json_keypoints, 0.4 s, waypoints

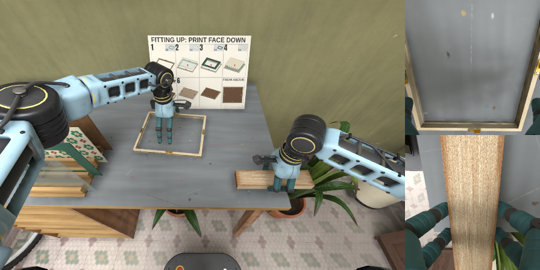R 364 -226 913, -1 0 -100, 100 0 -1, 47, tips 18 -31 130, 19 32 131, -19 32 131, -19 -31 131. L 587 127 913, 0 0 -100, -100 9 0, 112, tips 19 81 121, 19 -81 121, -19 -81 121, -19 81 121. Base. Head 0 51. Camera 133 -2 1430, 62 0 -79, 0 -100 0
{"right": {"points": [365.4, -226.2, 1033.4, 330.7, -226.3, 913.7, 398.2, -226.5, 913.2], "thumb": [18.2, -31.2, 130.4], "index": [18.6, 32.4, 130.8], "middle": [-18.6, 32.5, 130.8], "ring": [-18.6, -31.2, 130.7]}, "left": {"points": [587.4, 127.5, 1033.1, 521.3, 133.6, 913.4, 652.4, 121.3, 912.8], "thumb": [18.6, 81.1, 121.4], "index": [18.6, -80.9, 121.3], "middle": [-18.6, -80.9, 121.3], "ring": [-18.6, 80.9, 121.3]}, "base": [0.0, 0.0, 0.000], "head": [-0.002, 0.898]}

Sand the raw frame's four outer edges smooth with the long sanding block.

{"right": {"points": [363.3, -225.8, 1034.0, 336.7, -225.8, 914.0, 389.7, -226.0, 914.0], "thumb": [18.3, -10.2, 125.3], "index": [18.6, -2.4, 118.1], "middle": [-18.6, -2.4, 118.1], "ring": [-18.6, 3.1, 118.1]}, "left": {"points": [586.0, 127.6, 1033.6, 520.1, 133.6, 913.8, 651.2, 121.4, 913.4], "thumb": [18.6, 81.2, 121.8], "index": [18.6, -81.5, 121.8], "middle": [-18.6, -81.5, 121.8], "ring": [-18.6, 81.5, 121.8]}, "base": [9.8, 1.3, -0.006], "head": [-0.004, 0.896]}
